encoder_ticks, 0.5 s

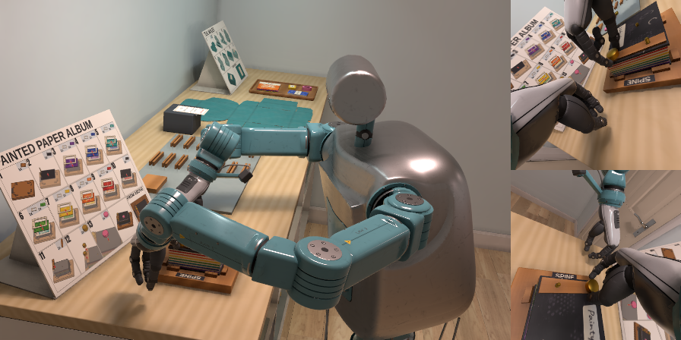R joints 104 5 -71 92 60 -84 47, 543 97 86, 0 0 -100, 80 59 0, 14, tips 7 27 125, 23 67 125, 7 45 69. L joints 107 46 -82 82 110 -67 -36, 614 197 48, 0 0 -100, -36 93 -1, 10, tips 15 -34 125, 21 -59 125, 4 -59 125. Torso joints 153. Base. Camera 641 1314 717, -18 -92 -35, -98 16 9
3226,2105,1237,3099,2731,1097,2582,14,7,27,125,23,67,125,7,45,69,3260,2573,1115,2980,3301,1285,1637,10,15,-34,125,21,-59,125,4,-59,125,153,0,0,2048

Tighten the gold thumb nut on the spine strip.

3225,2105,1236,3099,2729,1098,2583,0,10,47,123,23,48,121,7,45,68,3260,2573,1115,2979,3301,1285,1636,10,15,-34,124,21,-59,125,4,-60,125,153,0,0,2048
